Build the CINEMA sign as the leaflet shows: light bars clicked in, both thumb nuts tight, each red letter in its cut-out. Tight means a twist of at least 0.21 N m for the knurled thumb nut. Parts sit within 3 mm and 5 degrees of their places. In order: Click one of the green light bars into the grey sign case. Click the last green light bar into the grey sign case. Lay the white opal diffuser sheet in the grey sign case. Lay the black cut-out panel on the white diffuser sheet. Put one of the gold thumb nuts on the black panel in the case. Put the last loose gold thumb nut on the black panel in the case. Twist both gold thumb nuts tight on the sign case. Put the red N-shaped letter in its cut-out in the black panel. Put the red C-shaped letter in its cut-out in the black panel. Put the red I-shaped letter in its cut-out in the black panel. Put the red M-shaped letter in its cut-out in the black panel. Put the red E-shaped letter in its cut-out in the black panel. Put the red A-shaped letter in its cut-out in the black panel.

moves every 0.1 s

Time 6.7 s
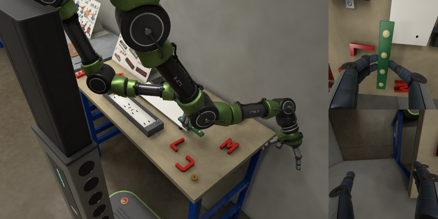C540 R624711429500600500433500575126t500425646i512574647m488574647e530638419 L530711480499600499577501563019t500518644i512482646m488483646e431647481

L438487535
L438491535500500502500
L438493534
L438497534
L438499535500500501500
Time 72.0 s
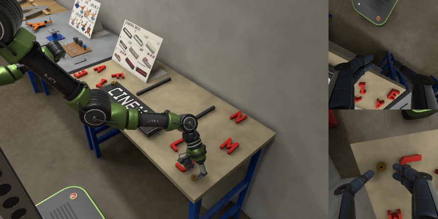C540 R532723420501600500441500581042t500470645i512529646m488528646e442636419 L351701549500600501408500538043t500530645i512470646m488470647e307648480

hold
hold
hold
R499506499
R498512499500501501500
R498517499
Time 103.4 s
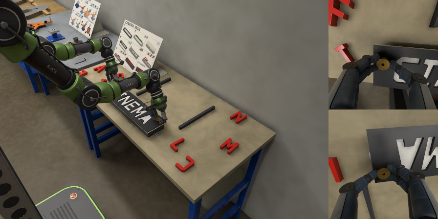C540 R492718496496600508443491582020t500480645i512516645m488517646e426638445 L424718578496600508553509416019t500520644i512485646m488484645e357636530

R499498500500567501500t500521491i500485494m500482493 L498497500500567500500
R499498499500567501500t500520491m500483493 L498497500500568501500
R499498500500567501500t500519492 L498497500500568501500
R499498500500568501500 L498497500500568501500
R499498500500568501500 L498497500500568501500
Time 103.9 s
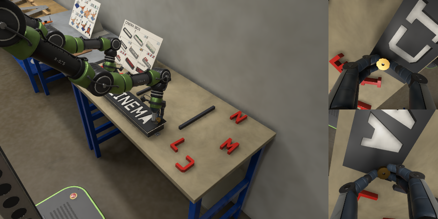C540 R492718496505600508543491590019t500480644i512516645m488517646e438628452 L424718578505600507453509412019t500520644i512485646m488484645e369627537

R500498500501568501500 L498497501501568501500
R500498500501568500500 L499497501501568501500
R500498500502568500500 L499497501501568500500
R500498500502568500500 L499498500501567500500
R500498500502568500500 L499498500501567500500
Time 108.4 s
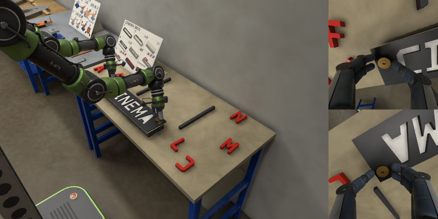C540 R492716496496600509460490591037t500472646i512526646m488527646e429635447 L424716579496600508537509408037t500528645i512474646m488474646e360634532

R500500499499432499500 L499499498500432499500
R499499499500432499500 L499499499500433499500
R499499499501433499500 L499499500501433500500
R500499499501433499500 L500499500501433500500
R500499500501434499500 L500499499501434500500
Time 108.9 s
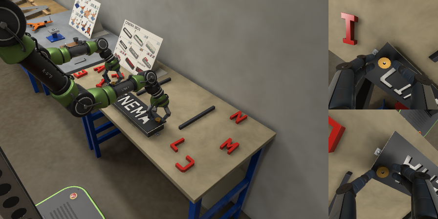C540 R492716496490600500401490509037t500472646i512526646m488527646e419643437 L423716579490599500599510487037t500528645i512474646m488474646e350642522

R500499500501436499500 L500499499502436499500
R501499500501451498500 L501499500502451499500
R501499500501473499500 L501499500502473499500
hold
R499499500501498500500
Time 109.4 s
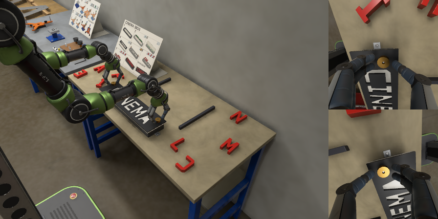C540 R493716496493600495415492448037t500472646i512526646m488527646e417645433 L424716579493600495587509549037t500528645i512474646m488474646e347644517

hold
Rt500502499 L499500499500500500500
R498500499t500510499i500491500m500492500 L499501499t500492500i500509500m500509500
R499502499500501500500t500503499i500498500m500499500 L499502499t500489500i500511500m500511500
R499504499t500510497i500492498m500493498 L499503499500501500500t500497500i500501500m500501500
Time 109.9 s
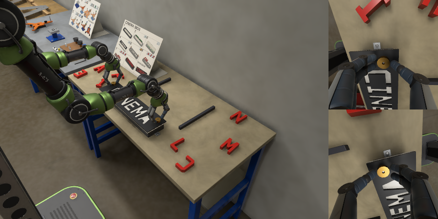C540 R493716496493600496415492448028t500478645i512522647m488523646e417645432 L423717579492600495587509549027t500523645i512479647m488479647e347644517

R499504499500502500500t500501500i500495500m500496500 L499503500t500494498i500504498m500504498
R499503499500503500500t500498501i500496501 L498503499500503500500t500487494i500508496m500509496
R498501499500504500500i500497501 L498501499500504500500t500479491i500516494m500516494
R498500499500517500500i500497500m500497501 L498500499500517500500t500480491i500515495m500515495
R499499499500536500500t500501500i500499499m500499500 L498499498500536500500t500479491m500516494
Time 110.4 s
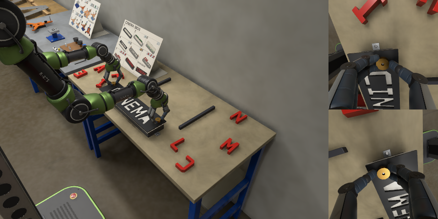C540 R492717496493600496411492455025t500477645i512518647m488519646e417645433 L424718579492600496590509542020t500520644i512483645m488483645e348644518

R499499499500553500500t500511497i500492497m500493498 L498499498500553500500m500515495
R500499499500562500500t500520493i500486495m500487495 L497499499500563500500i500514495
R499499500500566499500t500524490i500482493m500482493 L498499499499567499500
R499498500500568499500t500521491i500484494 L498499499499568499500
R499498500500568499500 L498499499499568499500
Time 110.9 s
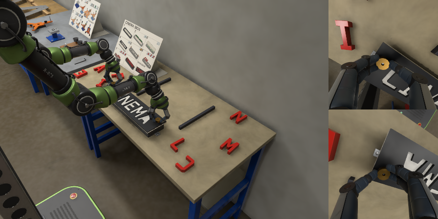C540 R492718495492600504411491544018t500481644i512515646m488518646e421641440 L424718578492600504588509453019t500520644i512483645m488484645e352640525

R499498500500568500500t500518493m500484494 L498499500499568500500
R500498500500568500500i500486495 L498499500499568500500
R500498500500568500500t500517493 L498499500499568500500
R500498500500568501500m500485494 L498499500499569500500
R500498501500568501500 L498499500499569500500
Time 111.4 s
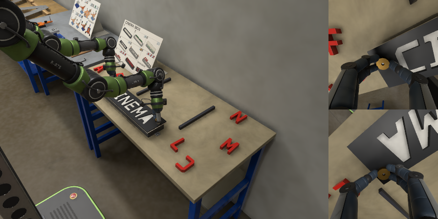C540 R492718496501600509494491599019t500481644i512515646m488518646e432632450 L423718578500600509503509400019t500519644i512483645m488484645e364631535

R501498500500568501500t500516494i500486495 L499499500500568501500
R501498500501568501500 L499499500500568501500
R501498499501568501500i500487495m500486495 L499499500500568501500
R501498499501568501500 L499499500500568500500
R501498499501568501500 L499499500500568500500
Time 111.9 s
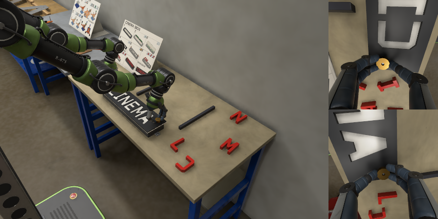C540 R492718496509600504584490554019t500480644i512514646m488517646e441626452 L423718578508600504415509449019t500519644i512483645m488484645e372625536

R501498499502568501500 L499499500501568500500
R501498498502568500500 L499499500501568500500
R500498498502568500500 L500499500501568500500
R500498498502568500500 L500499500501569500500
R500498498502568500500 L500499499502569500500
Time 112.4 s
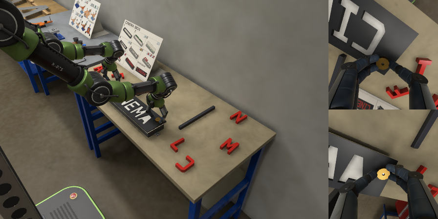C540 R492718496509599495588490454019t500480645i512514646m488517646e436634442 L423718579508599494413510549019t500519643i512483645m488484645e366633526

R499498498502568500500 L500499499502569500500
R499498498502569500500 L499499499501568499500
R499498498502569500500 L499499498501568499500
R499498498502568499500 L499499498501568499500
R499498498501567499500 L499499498501567499500
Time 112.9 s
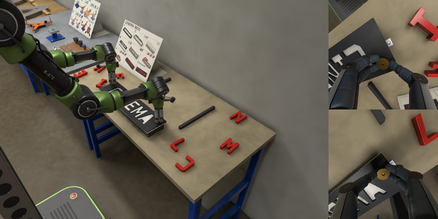C540 R493718496500600490502490401019t500480645i512514646m488517646e424642433 L424718579499599490500510599019t500519643i512483645m488484645e354642518

R498498498501565499500 L499499498501565499500
R498498499502557499500i500489496m500488496 L499498498501557498500
R498498500502536498500 L499498499501537498500t500480492i500515494
hold
R498498500500504499500t500516494
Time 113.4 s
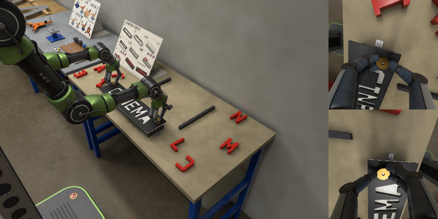C540 R493718496495600494436492424019t500480645i512514646m488517646e418645431 L424718579494600493567509574019t500519643i512483645m488484645e348644516

Rm500488495
hold
Rt500510496i500493497m500492497 Lt500487496i500510497m500509497
R498497500501498500500t500502499i500498499m500498499 L498497499500498500500t500497499i500503499m500502499
R498496500500490500500t500499500i500501500m500501500 L498496499500491500500t500501500i500499500m500499500
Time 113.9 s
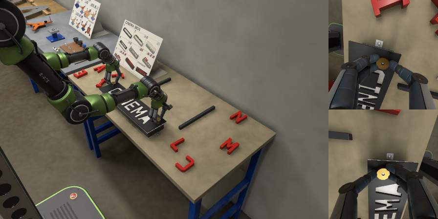C540 R493718496495600493436492423021t500478645i512514646m488517646e418645431 L424718579494600493566509575021t500521644i512483646m488483646e348644516

R498495500500471500500t500498500i500502500m500503500 L498495499500473500500t500502500i500498500m500498500
R498494500500452500500t500497500i500504500m500504500 L498494500500455500500t500502500i500496500m500497500
R498495500500439500500t500496500i500507500m500507500 L498495500500442500500t500502500i500496500m500496500
R499496500500433500500t500494500i500510500m500507500 L499498500500436501500t500502499
R500498500501430500500t500494500 L499499500500433501500
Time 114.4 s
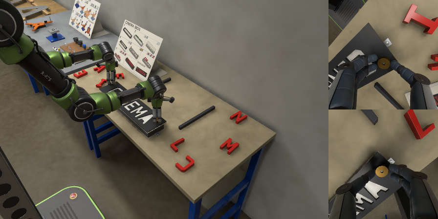C540 R492716495502599490511490401035t500472645i512523646m488524646e423643433 L423716578501599490495510599029t500524644i512478646m488479646e353642517

R500499501501429501500t500498500 L500499501501432501500i500498500m500498500
R499499501500428501500t500501500 L500499500501432501500t500501501i500497500m500496500
R499499500500429501500 L499499500500433501500t500502502i500497501
R498498499499429501500t500502500 L498498499500433501500i500497501m500496501
R498498499499429501500 L498498499499432501500
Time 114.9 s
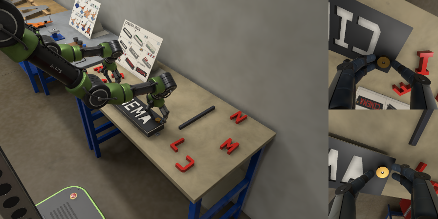C540 R492716496510599498594490467037t500472645i512526646m488526646e435635441 L424716579509600496411509545035t500527645i512475646m488475646e365635525

R498498499499429500500 L498498499499432501500t500501500
R499498499499429500500 L498499499499432501500t500501500i500499500
R499498498498429500500 L498498498499433500500
R499498499498429500500 L498498498499433500500
R498499498498429500500 L498498498499433500500
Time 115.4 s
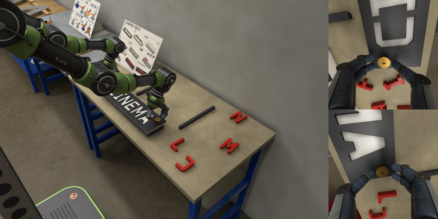C540 R493716496507599507571490569037t500472645i512526646m488526646e440628450 L424716579508600505417509445037t500527645i512474647m488474647e371626534

R499499498499428500500 L498498498499432500500
R499499498499428499500 L498499498499432500500
R499498499499429499500 L499499498499432500500
R499498499499429498500 L499499499500432499500
R500499499499431498500 L500499499500432499500
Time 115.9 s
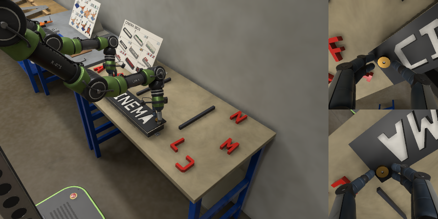C540 R492716496497600509469490595037t500472645i512526646m488526646e431634449 L423716579499600509508509401037t500527645i512474647m488474647e364630535

R500499498499451498500 L500499499500432499500
R500499498499475499500 L500499499500432499500
R500499499500492499500 L500500499500433499500
L500500499500433499500
L500499500500432500500
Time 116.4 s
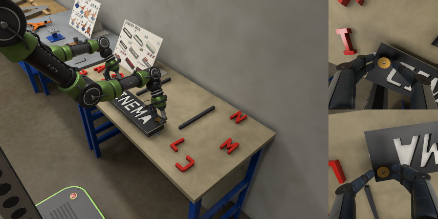C540 R492716496495600507440492579037t500472645i512526646m488526646e426638445 L423716579491600503590509458037t500527645i512474647m488474647e353640526

L499499500501432500500
L499499500501434500500
L500499499502438499500
L501499499502454499500
L501499499502475499500
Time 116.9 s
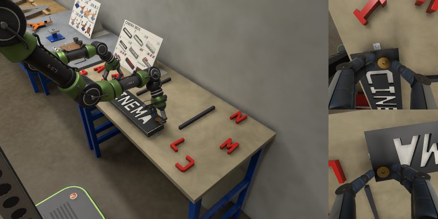C540 R492716496495600507440492580037t500472645i512526646m488526646e426638445 L423716579492600495589509546037t500527645i512474647m488474647e347644518

hold
hold
L499499499500500500500
Rt500501500i500499500m500499500 Lt500499500i500502500m500502500
R499500499t500509500i500491500m500491500 L499500499t500491500i500510500m500510500
R499502499500501500500t500503500i500498500m500498500 L499502499500501500500t500497499i500503499m500503499
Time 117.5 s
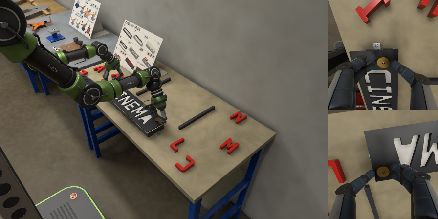C540 R492716496495600507440492580034t500474645i512525646m488525646e426638445 L423716579493600495587509549033t500526645i512476647m488476647e347644517

R499503499t500500501 L499504500t500500501i500501500m500501500
R499502499500502500500t500501500i500495500m500496500 L499504500500502500500t500501500i500505500m500505500
R499501499500503500500t500500501i500496500m500496500 L499502499500503500500t500501500i500504500m500504500
R499500499500505500500t500501500 L500500499500505500500m500505500
R499500499500518500500i500496500m500496500 L499500498500519500500t500497499m500502499
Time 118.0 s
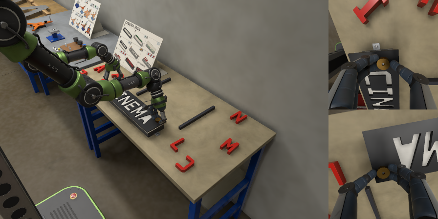C540 R492717496496600507443492582026t500477646i512519646m488519646e427637446 L423718579492600496589509546025t500524645i512482646m488482647e347644517

R499499499501537500500t500509498i500495499m500495499 L499499499500538500500t500487496i500508497m500509497
R499499499500547500500t500518493i500488496m500489496 L499499499500553500500t500479492i500515494m500515494
R499499499500547500500t500523490i500485494m500485494 L500499499500559500500t500477490i500516493m500516493
R499498499500543500500i500484494m500484494 L499499499500561499500t500477490i500515494m500516493
R499498499500541500500t500519492i500484494 L499498499499562499500t500479491
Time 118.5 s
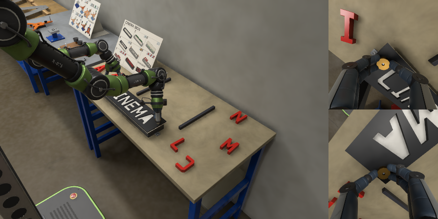C540 R492718496501600509502491600019t500481644i512517646m488517646e433632450 L424718579491600503596510473019t500520644i512485645m488484645e350642523

R499498499500540501500 L499498499499562499500
R500497499501540501500t500518493 L499498499499562500500
R500497499501541500500 L498498499499561500500
R500498500500541500500 L498498499499561500500
R500498500500541500500 L498498499499556500500
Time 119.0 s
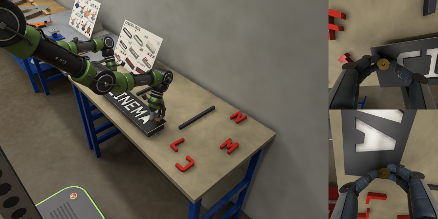C540 R492718496506600507560491579019t500481644i512516646m488517646e439627452 L424718579498600508533508406019t500520644i512485645m488485645e360634533

R500497499501541500500 L498498499500549500500
R500497499501541500500 L498498499500543500500
R500498499501541500500t500518493i500486495m500486495 L498498499500540500500
R500498499501540500500 L498498499500540501500
R500498499501541500500 L498498499500540501500
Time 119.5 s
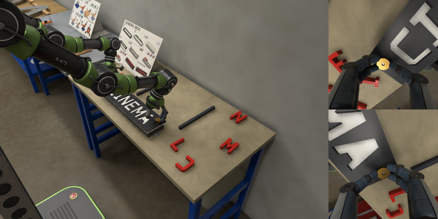C540 R492718496509600502596491528019t500481645i512516646m488517646e441628449 L424718579504600507464508407019t500520644i512485645m488485645e368627537

R500498499501541500500t500517494 L498498499500540500500t500480492m500516494
R499498499501541500500m500487495 L498498499500539500500t500482494i500512496m500514495
R500498499501541500500 L498498499501539500500t500486495i500509497m500511496
R500498499501541500500t500516494i500487495 L498498499501539500500t500485495i500510497
R500498499501541499500 L498498499501540500500t500482494i500512496m500513495
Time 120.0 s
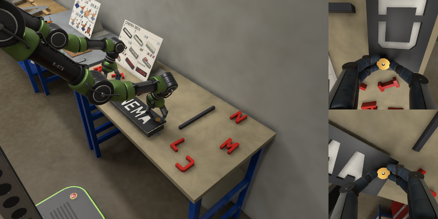C540 R492718496508600497594491466019t500480645i512516646m488516646e437633443 L424718578508600504417509445019t500521644i512485645m488484646e372625536

R499498499501541499500 L498498500500540500500t500482493i500513495m500514495
R499498499501541499500 L498498500500540500500
R500498499501541500500 L498498500500539500500t500482493
R499498499501535500500 L498498499501533500500t500480492i500515494m500516494
R499498499501526499500 L499498499501524500500i500516494
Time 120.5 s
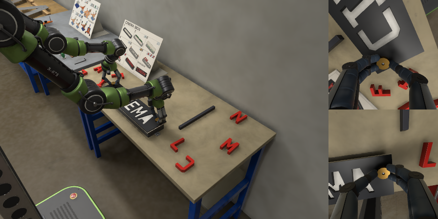C540 R492717496505600493557491419019t500480645i512515646m488517646e431638437 L423718579509600499400509502019t500520644i512484646m488485646e371628531

R499499499500500500500t500516494i500489495m500487495 L498498499500500500500
hold
hold
hold
hold
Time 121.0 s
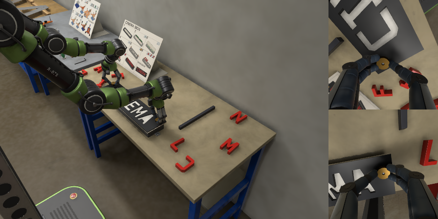C540 R492718496504600493558492419019t500480645i512515646m488517646e431638437 L423718578509600499400509502018t500520644i512484646m488484646e371628531

R499498499500502499500 L498499499500502500500t500482493i500515494m500516493
R499498499500507500500 L498499499500514500500t500488496i500510496m500511496
R499498499500513500500 L498498499500526500500t500489496
R499498499500512500500 L498498499500523500500t500488496i500511496
L498498499500513500500t500486495i500513495m500512495
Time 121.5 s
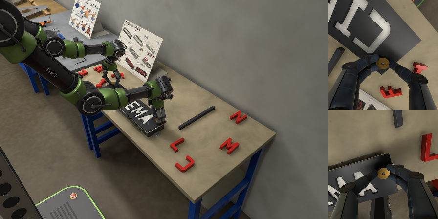C540 R492718496504600492548492412019t500480645i512515646m488518646e430639436 L423718579508600496404509526019t500520644i512483646m488484646e369630529

Lt500483494i500516494m500514494
Rt500517494i500488496m500485495 Lt500483493
Lm500515494
L498499498500501499500i500517493
L498499498500508499500
L499498499500516499500
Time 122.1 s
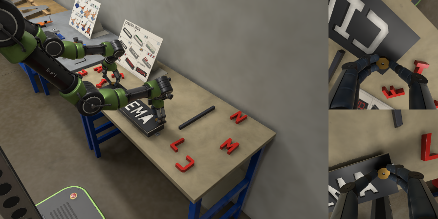C540 R492717496504600492547492412019t500480645i512515646m488518646e429639436 L423718579509600496406510532019t500519644i512483646m488484646e368631528

Rt500516494i500489495 L499498499500521500500
L499499499501521500500
Rt500515495i500490496m500486495 L498499499501515500500
hold
hold
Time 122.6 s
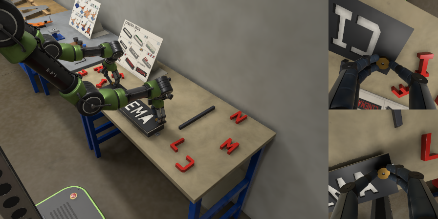C540 R492717496504600492547492412020t500480645i512515646m488518646e429639436 L423718579507600494415509552019t500519644i512483646m488485646e366634526

hold
Rt500512496i500492497m500489496 Lt500487496i500513495m500511496
R498499499t500504499i500497499m500496499 Lt500496499i500505499m500504499
Rt500499500i500501500m500501500 L499499498t500501500i500499500m500499500
Rt500498500i500502500m500502500 Lt500502500i500498500m500498500
Rt500497500i500504500m500503500 Lt500503500i500497500m500497500
Rt500496500i500504500m500504500 Lt500503500i500496500m500496500
Rt500487500i500515500m500512500 Lt500514501i500487500m500483500
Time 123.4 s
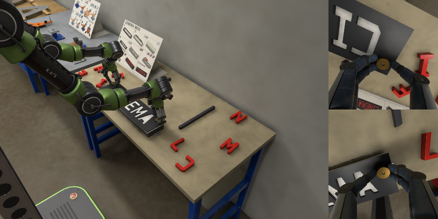C540 R492717496504600492547491412029t500475645i512520646m488522647e429639436 L423718578507600494416509553027t500524644i512479646m488480646e366634525

Rt500481500i500524500m500520500 Lt500522501i500479500m500473499
Rt500482500i500524500m500521500 L499499500t500529501i500473500m500471500
Rt500487500i500515500 Lt500526500i500473500m500474500
Lt500515500m500484500
Lm500492500
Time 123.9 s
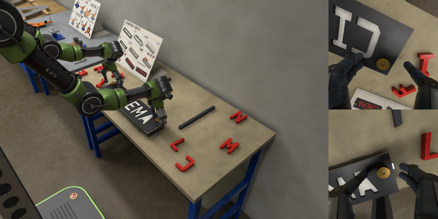C540 R492717496504600492547492412071t500456645i512543646m488544647e429639436 L423718578507600494416509553094t500556646i512446647m488445647e366634525

Rm500501500
hold
R499498499 L499497499
R499490499 L499490499
R499480499500498500500 L497480500
R500476495500486500500 L491468505
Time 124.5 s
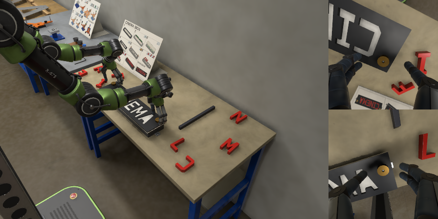C540 R492713496504600493548492413072t500455645i512544646m488544647e429640436 L423713579507600495416509553096t500557646i512444647m488444647e365635525

R502478489501472500500 L482459512
R505483484501459499500 L471454519500500501500
R509486483501452498500 L464451525
R515490485501449496500 L458453530501500502500
R520493488502448493500 L454455532
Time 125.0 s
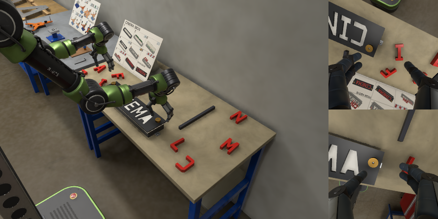C540 R497707490511599500592490461072t500455645i512544646m488544647e433637437 L409693589506600495416508553096t500557646i512444647m488444647e356639525

R525496492502449489500 L453457533501499502500
R526497494501449486500 L453458532501499502500
R524497494499449486500 L453459532502500502500
R521497493497449487500 L452459531502500502500
R515496490494449489500 L451459532502500502500
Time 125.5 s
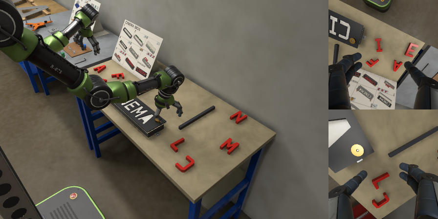C540 R509706487525596515588471538072t500455645i512544646m488544647e438634439 L388674604504600497415505553096t500557646i512444647m488444647e349640529

R509496486491448491500 L451459532501500502500
R501495481488448495500 L451460533501500502500
R496494477486449498500 L451461534501500502500
R489493471484450502500 L451463535501500502500
R483493465483451505500 L451464536501500502500
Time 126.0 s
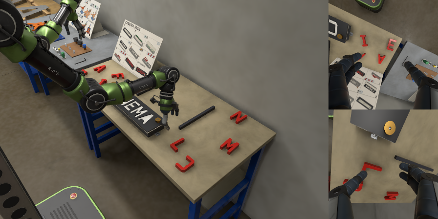C540 R508703477516598514531482593072t500455645i512544646m488544647e433637438 L366657620502600499415502553096t500557646i512444647m488444647e345636539

R480493461484450508500 L452468535502500502500
R480493458485450509500 L455472532
R485493457488452507500 L464481525
R491494459492456504500 L474489517
R497496464496470502500 L486496508
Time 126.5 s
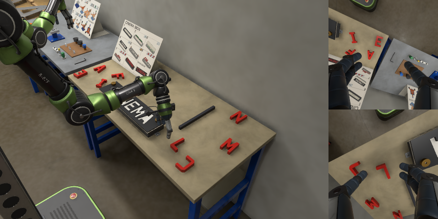C540 R501701459501600501460499592072t500455645i512544646m488544647e421644429 L349648632501600500415501553096t500557646i512444647m488444647e340631549

R500498471498485501500
R502499481 L499499499
hold
hold
hold
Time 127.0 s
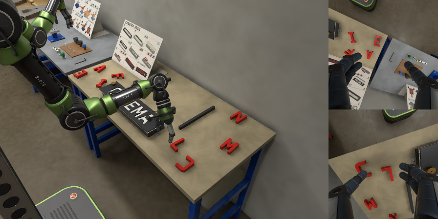C540 R502700453500600500453500588072t500455645i512544646m488544647e418646425 L349648633500600500415500553096t500557646i512444647m488444647e339631550

hold
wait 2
L500499498
hold
R500500499 L500499498
hold
